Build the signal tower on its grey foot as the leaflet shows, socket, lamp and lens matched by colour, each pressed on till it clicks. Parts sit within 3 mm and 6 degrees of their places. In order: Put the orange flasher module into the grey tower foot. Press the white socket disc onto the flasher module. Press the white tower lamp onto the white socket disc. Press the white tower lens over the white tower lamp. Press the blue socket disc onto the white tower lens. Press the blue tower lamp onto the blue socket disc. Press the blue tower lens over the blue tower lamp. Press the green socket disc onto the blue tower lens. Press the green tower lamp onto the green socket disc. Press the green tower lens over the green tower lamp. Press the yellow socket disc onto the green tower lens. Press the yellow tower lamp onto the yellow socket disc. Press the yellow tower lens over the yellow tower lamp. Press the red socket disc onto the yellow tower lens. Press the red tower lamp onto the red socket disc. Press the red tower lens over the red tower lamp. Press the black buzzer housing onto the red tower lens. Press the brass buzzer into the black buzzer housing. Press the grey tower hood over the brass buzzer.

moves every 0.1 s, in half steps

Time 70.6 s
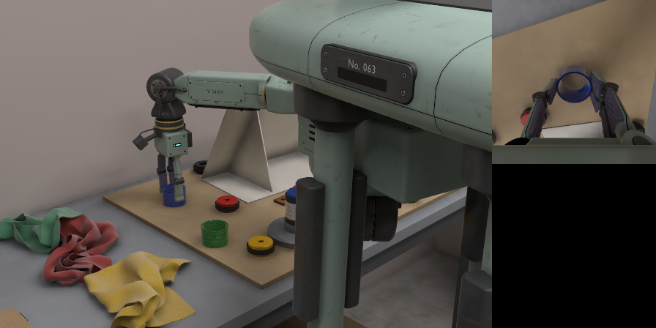C521 R455644590500600500454500589055e534581547

hold
hold
R503490499
R507472494
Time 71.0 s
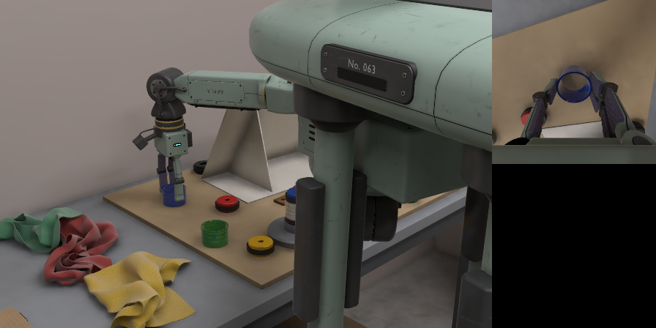C521 R455643590500600500454500589054e534581547

R521456480
R544448462
R563446446
R572450440
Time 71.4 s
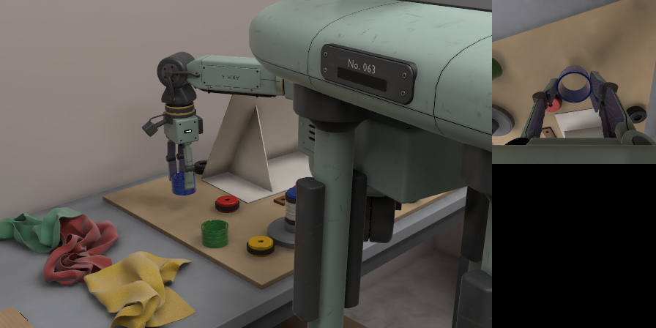C521 R464632582500600501454499589054e546574545

R577454438
R579456439
R580458440
R582460442
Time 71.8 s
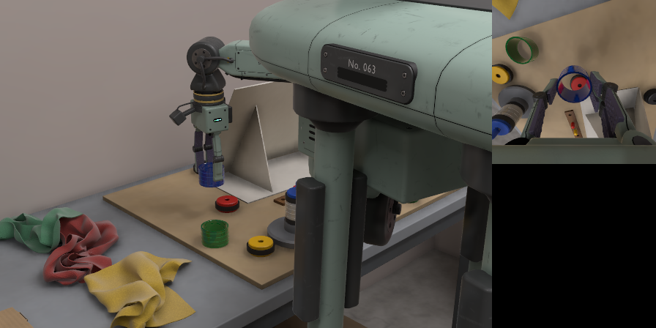C521 R478624571500600502454499589054e566567539

R583462443
R585462444
R586462446
R587464449
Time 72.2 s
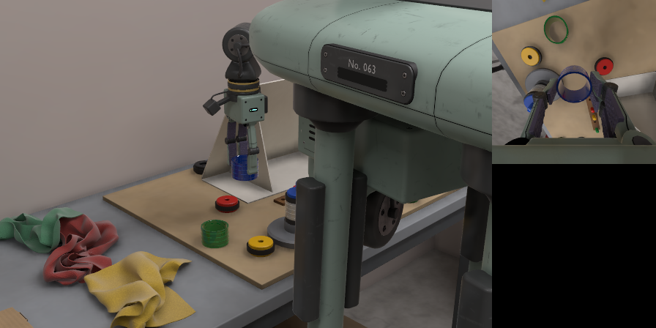C521 R499614558500600501454499589054e584564528

R589470450
R593476451
R584494458
R567522469
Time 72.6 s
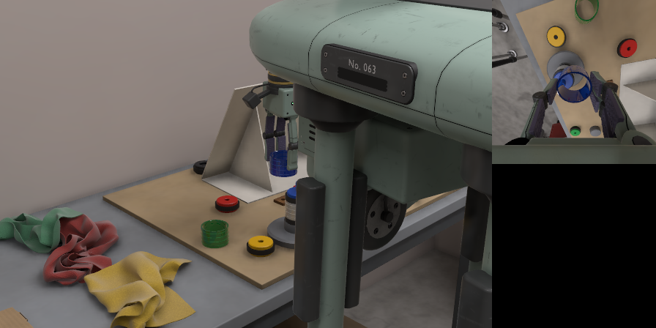C521 R516609549500600501454499589054e601564514

R542538480
R518538492
R504526500
hold
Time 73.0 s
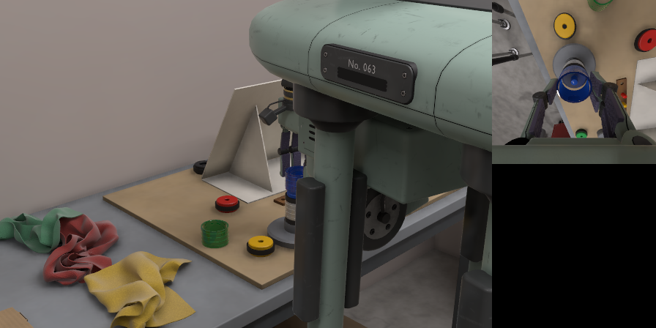C521 R524617545500600500454500589054e606569510

R500502500
hold
hold
R500506500
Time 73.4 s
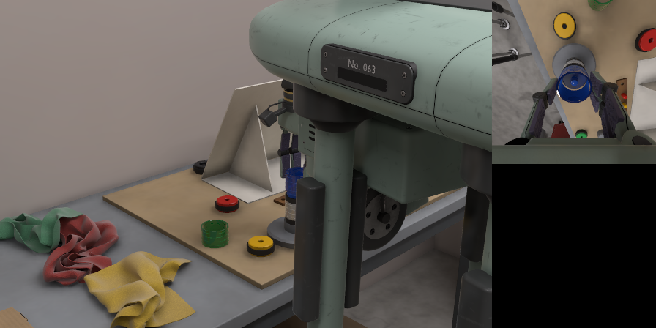C521 R524617545500600500454500589054e606569510

R500512500
R500516500
R500518500
R500516500
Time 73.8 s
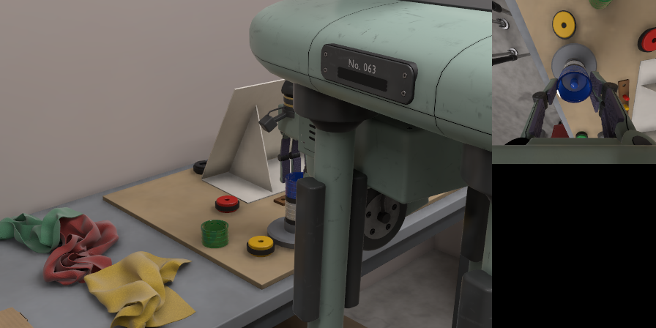C521 R524620545500600501454500589054e606571510

R500518500
R500520500
hold
R500508500
R498498499
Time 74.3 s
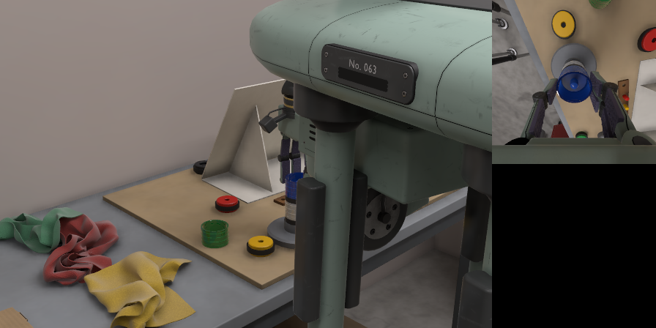C521 R524620545500600501454499589054e606571510

R498496499
hold
hold
R500500500500500500500
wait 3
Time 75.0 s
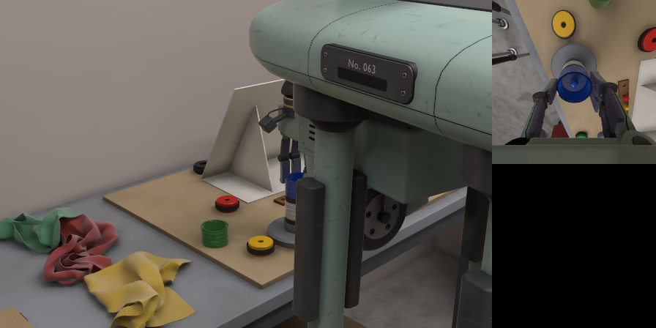C521 R524620545500600501454499589054e606571510

R500500500500500500516
hold
hold
hold
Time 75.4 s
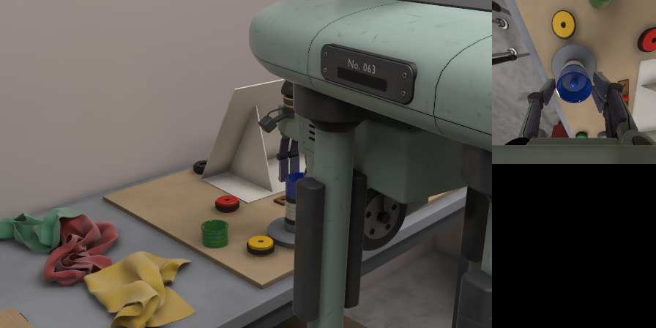C521 R524620545500600501454499589064e606571510

hold
hold
R502494501
R505482504497500501500
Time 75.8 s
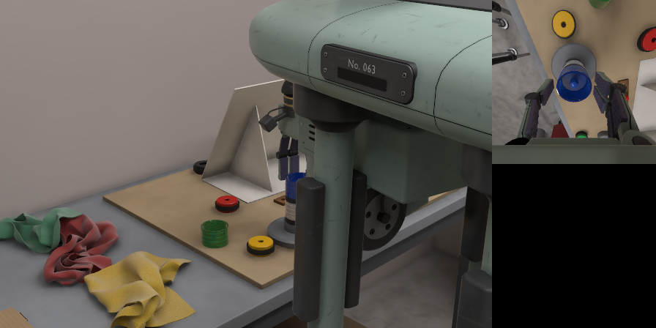C521 R524620545500600501454499589070e606570510

R520476515
R547486532
R571502548
R581514555
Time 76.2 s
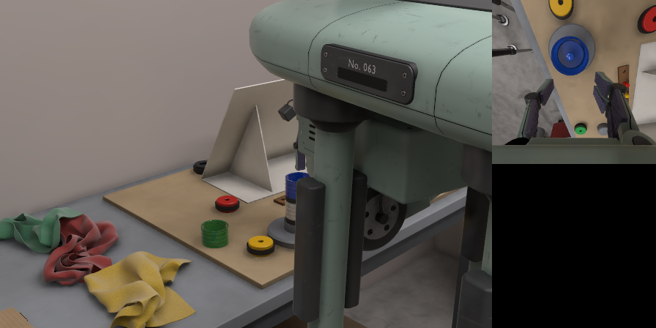C521 R535617554499600499454500589070e610572506

R588518559e521498463
R590520560e516488466
R590522560e513504477
R586526559
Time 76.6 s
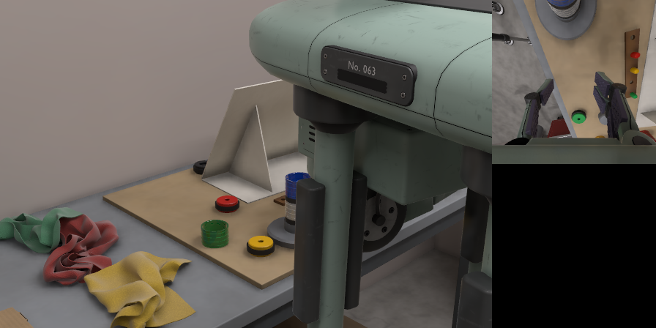C521 R555622567499600499454500589070e614573500

R590528560
R591530558
R588530555
R588534555
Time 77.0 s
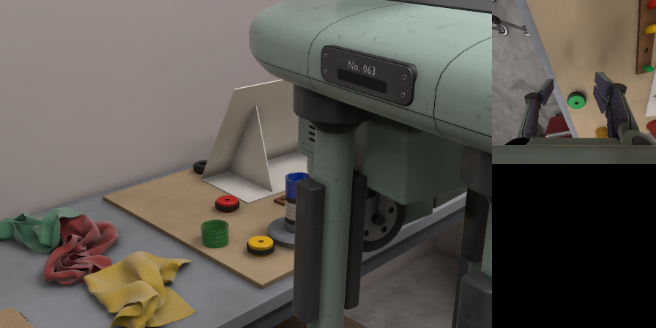C521 R574629580499600499455500589070e615579500

R582536553
R576538548
R562536538
R540532525
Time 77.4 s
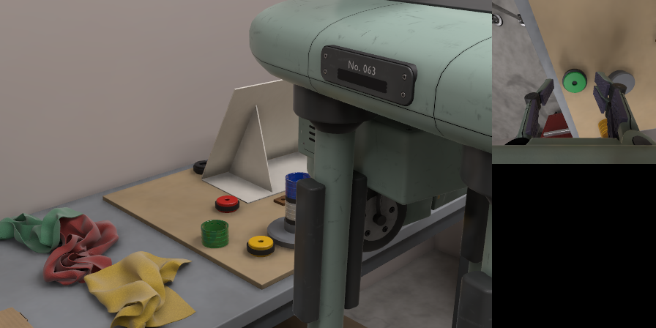C521 R588636588499600499455501589070e614583503

R521524513
R509512506
hold
hold
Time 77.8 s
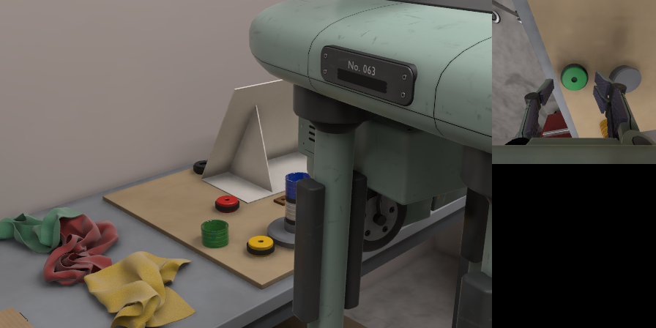C521 R591639590500600500454500589070e614585503

R497520501501500498494
R497538501
R497536501
R500522500
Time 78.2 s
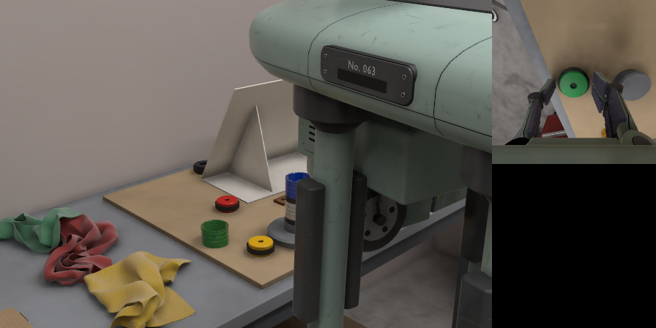C521 R591645590500600500454500589064e614587503

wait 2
R500500500
hold
R500500500502500501481
hold
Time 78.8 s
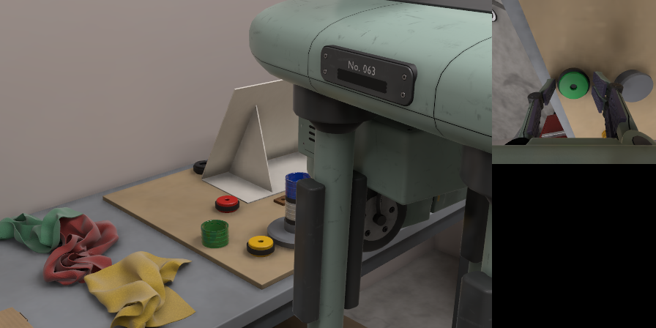C521 R591646590500600500454500589063e615588503

hold
hold
hold
hold
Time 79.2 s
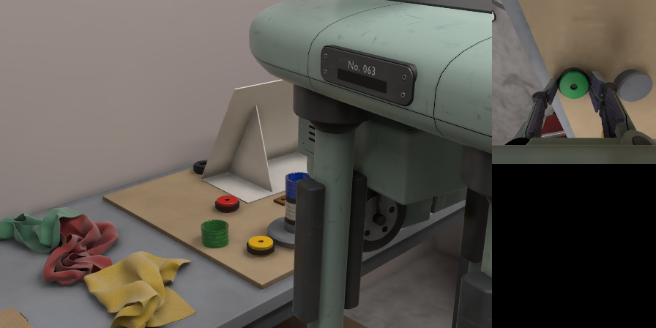C521 R591646590500600501454499589055e615588503

R498498499
R493482495
R485460490
R463442474
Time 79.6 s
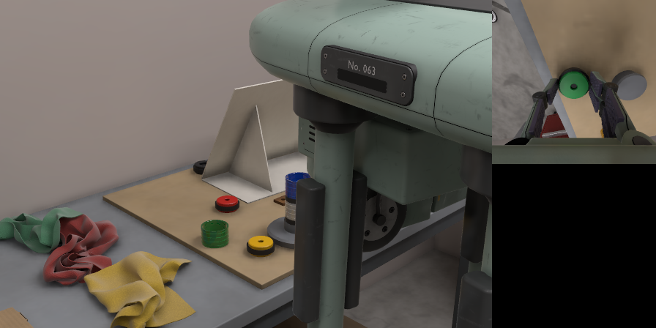C521 R590643589500600501455499589054e615586502

R439434460
R425438450
R420442446497500501500
R419446445
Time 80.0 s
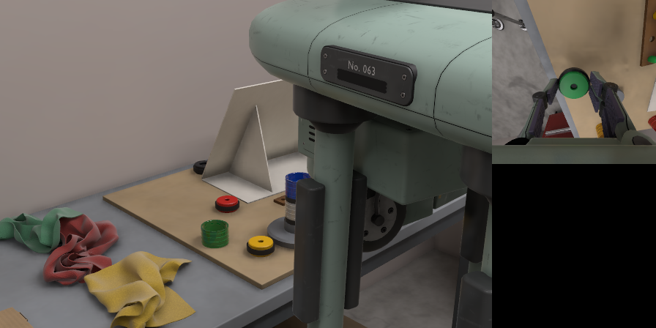C521 R575628579501600501454499589054e616578498

R414448446
R416454447
R411456442
R409458442
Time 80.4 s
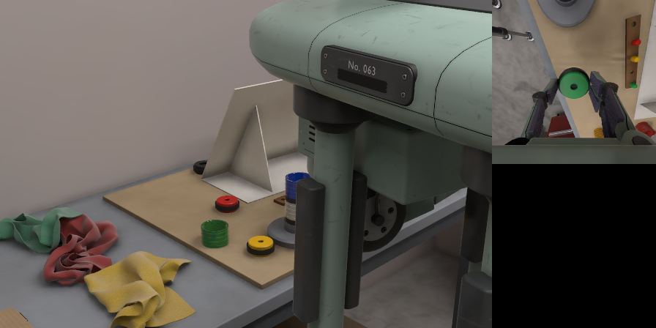C521 R556618566501600501454499589054e614571498

R411462442
R410470444
R408476444
R412484445
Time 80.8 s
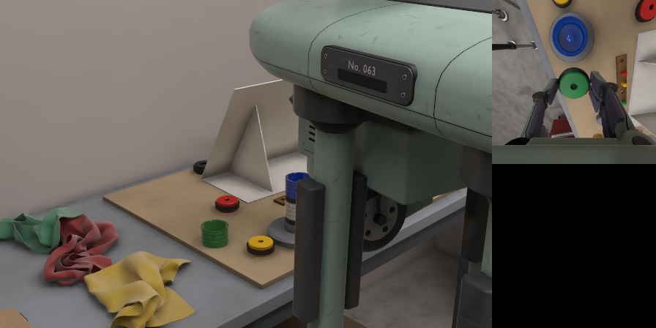C521 R537611553501600501455500589054e609564502

R423494451
R444506467
R466514482
R484512491
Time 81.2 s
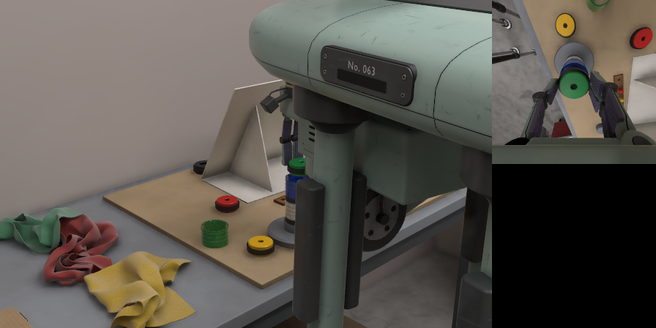C521 R524611546501600500454500589054e605561507

hold
R500500500
hold
hold
R499506502
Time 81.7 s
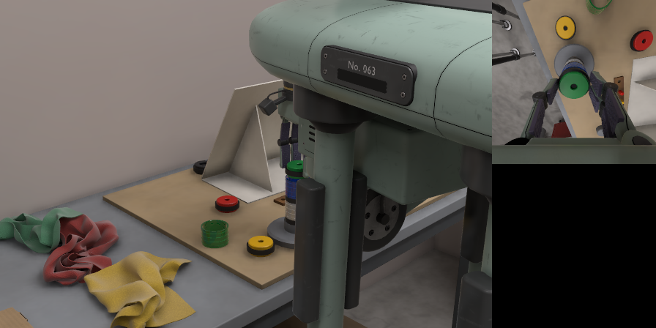C521 R524612545500600500454500589054e605562507

R499514502
R500518500
R500516500
R500514500
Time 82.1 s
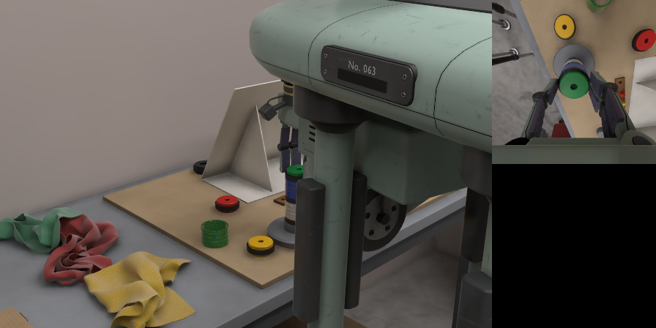C521 R524614545500600500454500589054e605563507

R500518500
R500520500
R500518500
R500508500
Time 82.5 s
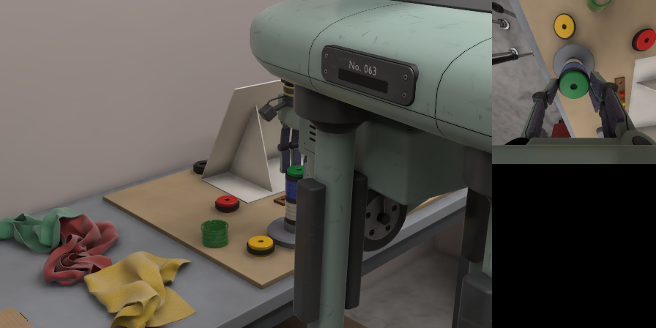C521 R524615545500600501454499589054e605563507

R500500500
R500498500
hold
hold
R498498499499498502514
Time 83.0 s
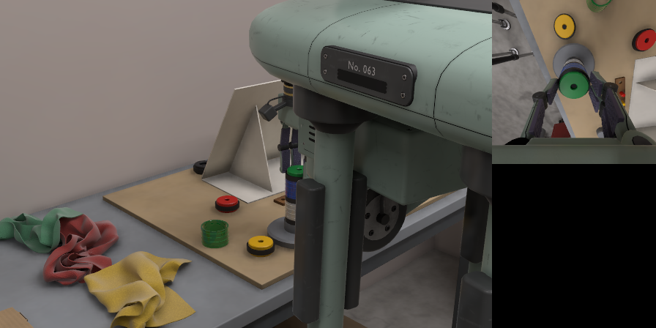C521 R524615545500600500454500589055e605563507

hold
R500498500500500500500
hold
hold
hold
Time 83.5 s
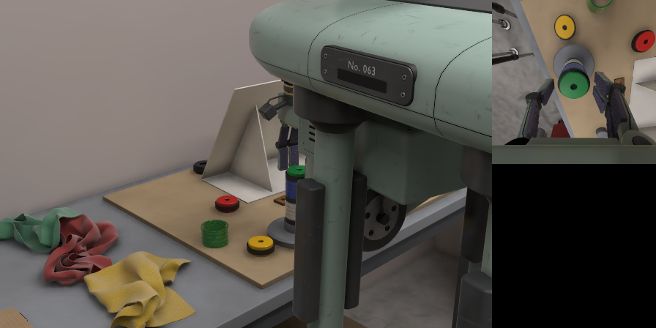C521 R524614545500600500454500589069e605563507

R503490503
R505474509
R515468528
R532476558
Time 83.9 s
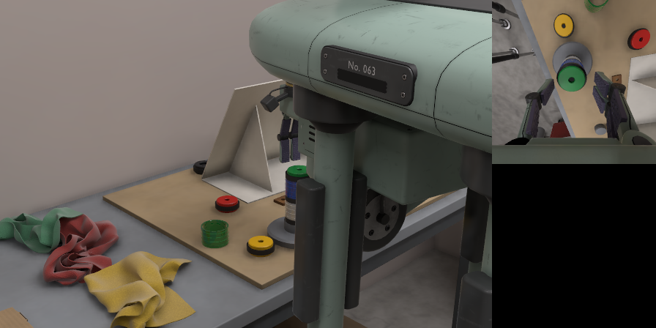C521 R525610548500600500454499589069e605562507

R544492583
R545508592e493512519
R543518595e488512523
R540526592
